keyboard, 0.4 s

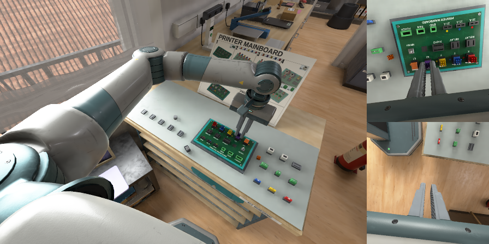R 431 337 31, 0 100 0, 58 0 81, 13. L 222 516 362, 0 100 0, -81 0 58, 11. Base. Camera 1425, 0 78 63, 100 0 0

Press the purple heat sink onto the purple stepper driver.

L> a1 f4 w2 x11
